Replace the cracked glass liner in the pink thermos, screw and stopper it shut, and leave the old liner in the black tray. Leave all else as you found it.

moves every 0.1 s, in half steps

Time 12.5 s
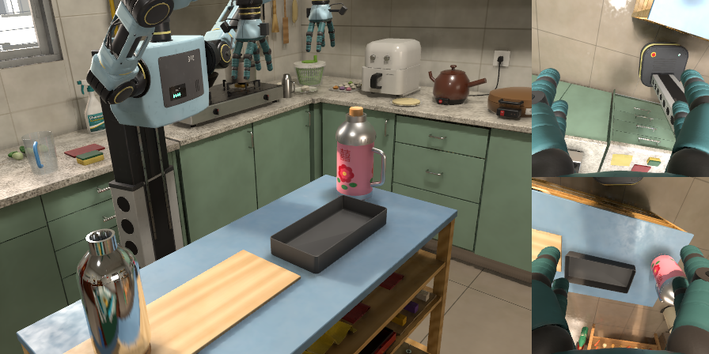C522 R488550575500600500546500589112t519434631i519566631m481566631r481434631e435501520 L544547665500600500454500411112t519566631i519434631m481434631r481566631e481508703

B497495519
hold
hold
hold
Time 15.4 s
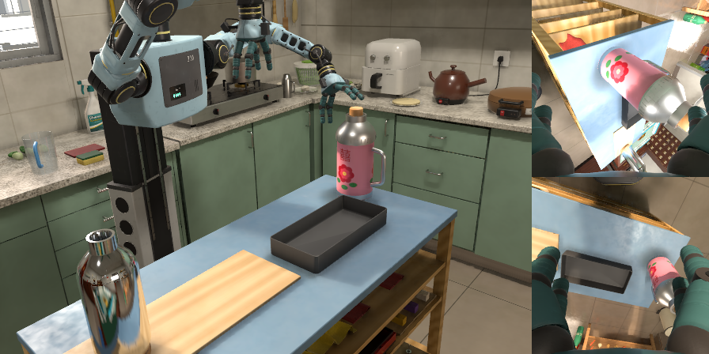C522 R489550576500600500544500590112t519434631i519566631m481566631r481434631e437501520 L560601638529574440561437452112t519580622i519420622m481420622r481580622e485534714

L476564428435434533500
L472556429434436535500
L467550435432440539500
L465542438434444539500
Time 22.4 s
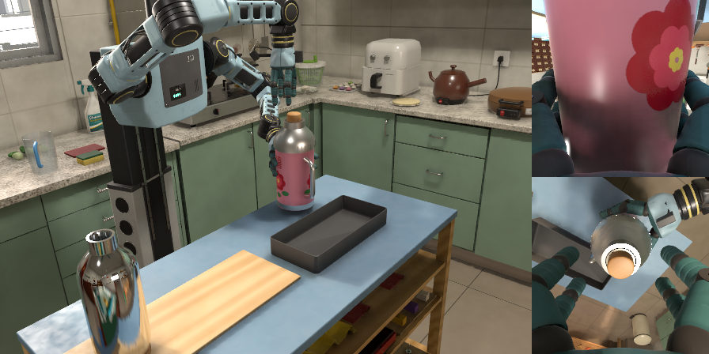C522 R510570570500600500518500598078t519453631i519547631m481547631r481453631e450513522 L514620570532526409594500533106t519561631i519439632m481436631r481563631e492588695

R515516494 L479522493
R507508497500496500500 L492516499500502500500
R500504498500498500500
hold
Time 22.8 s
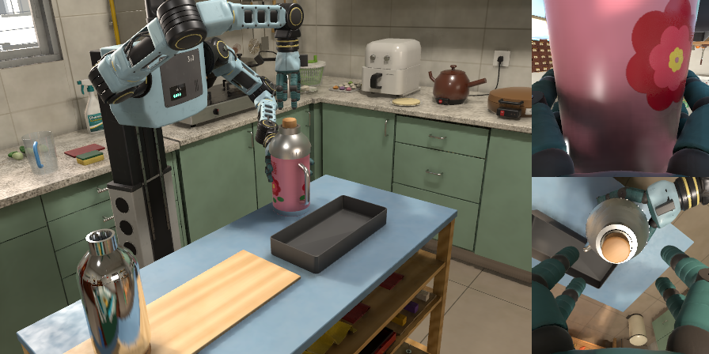C522 R513572570500600500515500599078t519453631i519547631m481547631r481453631e452515523 L512623569530526408595500531106t519561631i519439632m481436631r481563631e490591694

hold
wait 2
R492496497
hold
hold
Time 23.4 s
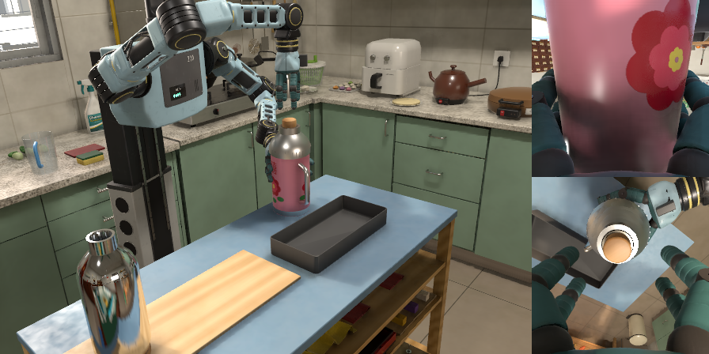C522 R512572570500600500515500599078t519453631i519547631m481547631r481453631e451515523 L512623569530526408595500531106t519561631i519439632m481436631r481563631e490590694

hold
hold
R496526497500492500500t500506500i500494500m500494500r500506500
R495550495500486500500t500512500i500488500m500488500r500512500 L496500499
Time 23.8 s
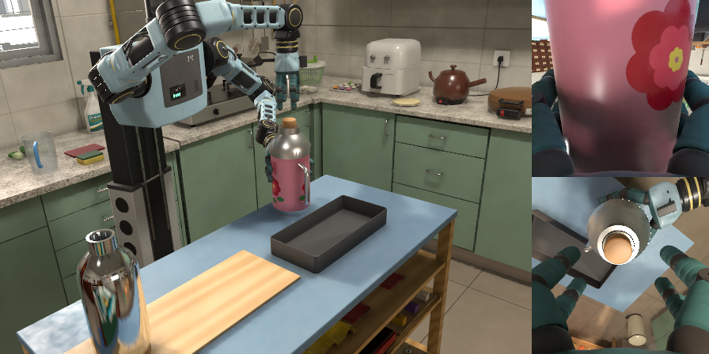C522 R512572569500600500515500599076t519454631i519546631m481546631r481454631e451515523 L512623569530526408595500531106t519561631i519439632m481436631r481563631e490590694

R495568493500480500500t500512500i500488500m500488500r500512500
R495568493500480498500t500512500i500488500m500488500r500512500
R494552497500484498500t500512500i500488500m500488500r500512500
R496534497t500512500i500488500m500488500r500512500
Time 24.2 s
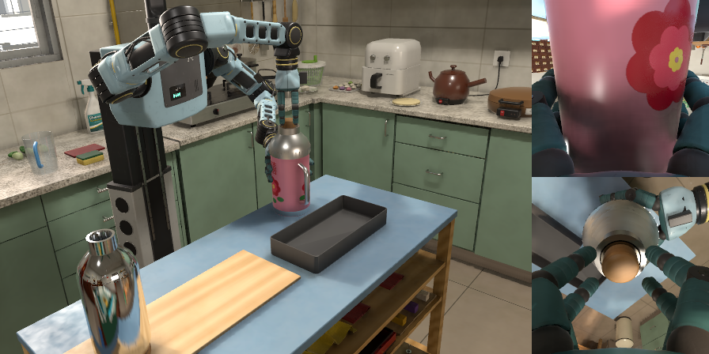C522 R512583569500600500504500600046t519470631i519532631m481532631r481468631e453519520 L512624569530526408595500531106t519561631i519439632m481436631r481563631e490591694

R496516499t500512500i500488500m500488500r500512500
Rt500511500i500488500m500488500r500512500
Rt500506499i500491498m500491498r500509498
Rt500504500i500496500m500496500r500504500
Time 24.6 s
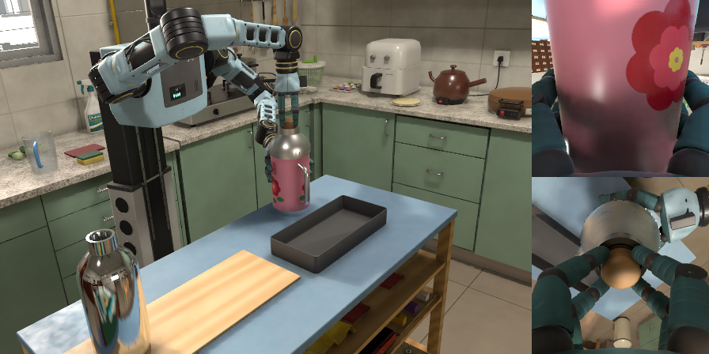C522 R512585569500600500502500600020t519482631i519518631m481518631r481482631e453520520 L512624569530526408595500531106t519561631i519439632m481436631r481563631e490591694

Rt500507498i500491497m500490497r500509497
Rt500514494i500481492m500480492r500520492
Rt500518491i500474487m500474487r500526487
Rt500514494i500479491m500478490r500520491
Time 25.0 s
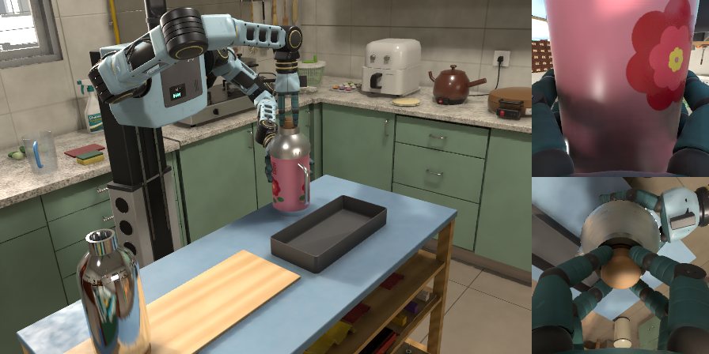C522 R512585569500600500502500600012t520487629i519515630m481516630r481485630e453520520 L512624569530526408595500531106t519561631i519439632m481436631r481563631e490591694

R496484497t499510496i500482493m500482492r500516493
R496460499i500483493r500517493
R495444493
R488444482500504500500i500484493m500483493r500516493 Lt500471503i500540502
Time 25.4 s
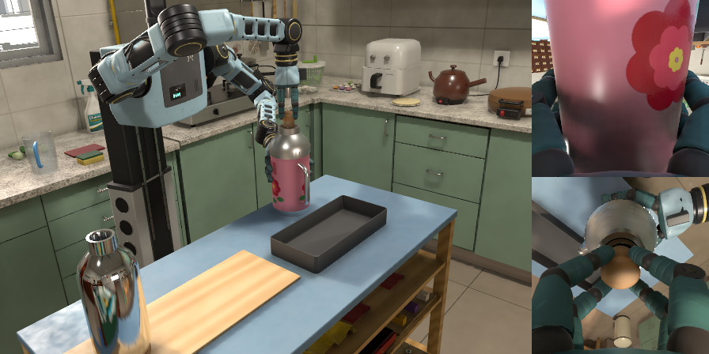C522 R512579568500600500502500600012t520487629i519515630m481516630r481484630e452518520 L512624569530526408595500531106t519561631i519439632m481436631r481563631e490591694

R476464458500508500500t499508497
R460490425500514502500m500484493
R447516395500520500500
R436540373500524500500
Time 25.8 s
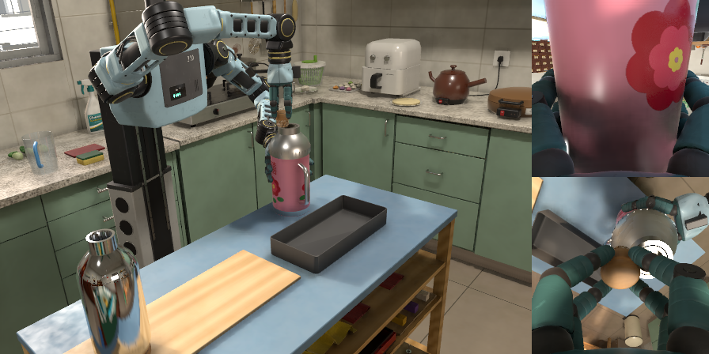C522 R506578556501600500511500599012t520487629i519515630m481516630r481484630e446516512 L512624569530526408595500531106t519561631i519439632m481436631r481563631e490591694

R429556364500528502500t498507497i500485493r500515493
R427566362500528502500
R427570362500528502500e408532422
R429572362500528502500e405534432
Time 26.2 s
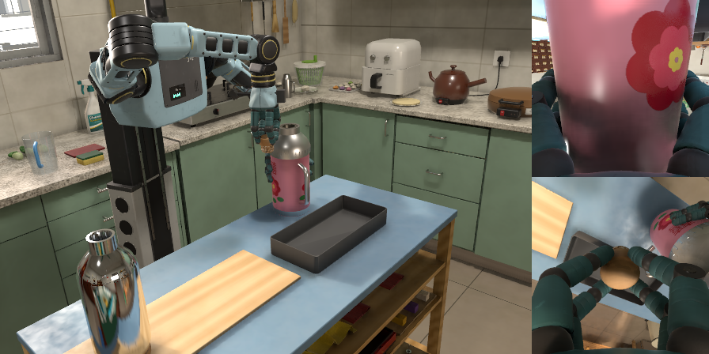C522 R495589533501600500526500596012t520487629i519515630m481516630r481484630e431521496 L512624569530526408595500531106t519561631i519439632m481436631r481563631e490591694

R431576367500526502500t499510496i500483493m500482492r500518492
R432580371500526502500
R435588377500524502500i500482492m500481492r500519492
R438594386498524502500e427562463
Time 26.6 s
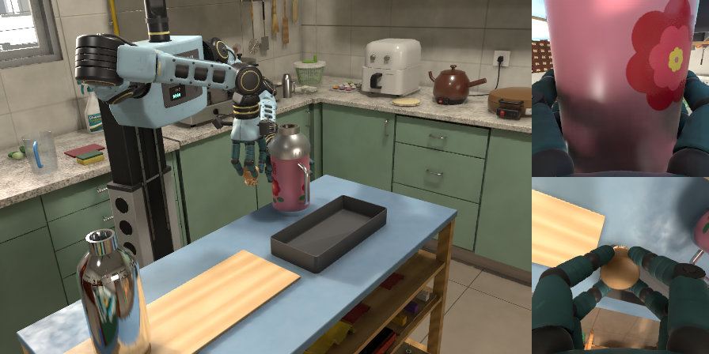C522 R485602512500600501540499592012t520487629i519515630m481516630r481484630e416528487 L512624569530526408595500531106t519561631i519439632m481436631r481563631e490591694

R445602395498522502500e440568471
R451610406498520500500m500482492e449574476
R459620421498516500500e468566485
R465626436498512500500e481564489
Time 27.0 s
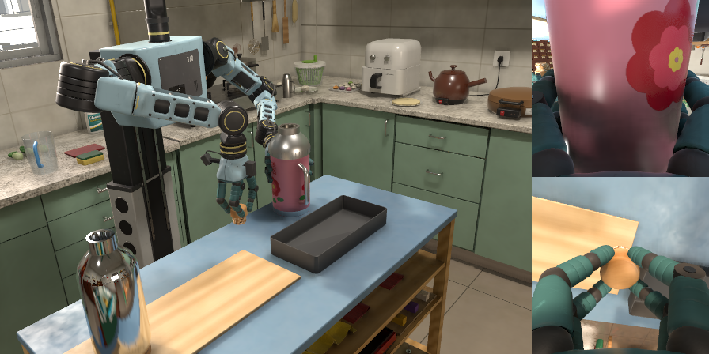C522 R477621496500600501550499587012t520487629i519515630m481516630r481484630e406540483 L512624569530526408595500531106t519561631i519439632m481436631r481563631e490591694

R472626455498508500500e499562494
R482618471498506500500e512552498 Le505494497
R488600486
R493572495i500483492r500518492
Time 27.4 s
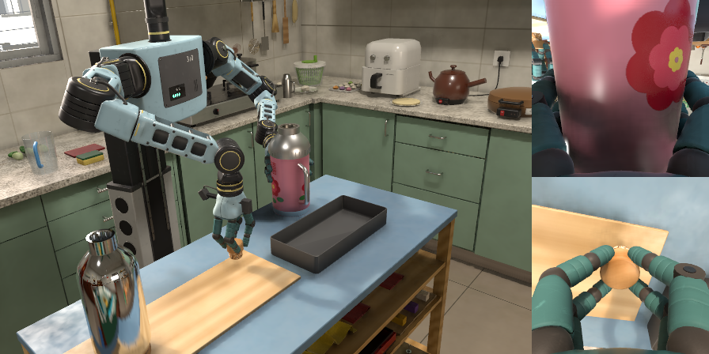C522 R475638492500600501553500585012t520487629i519515630m481516630r481484630e407548482 L512624569530526408595500531106t519561631i519439632m481436631r481563631e491590694

R496542499
hold
hold
hold
hold
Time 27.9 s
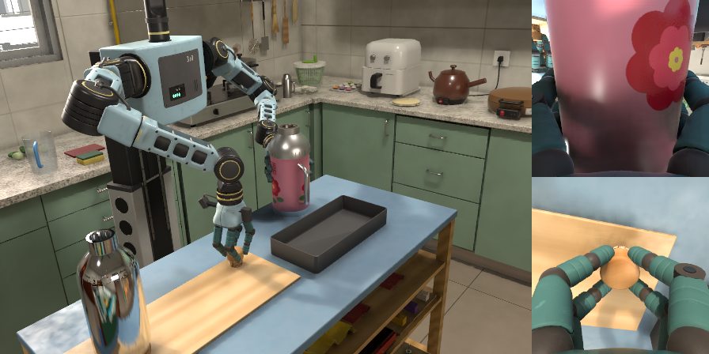C522 R475643491500600500553500585012t520487629i519515630m481516630r481484630e408550482 L512624569530526408595500531106t519561631i519439632m481436631r481563631e491590694

hold
R500500502
R501500504
hold
hold
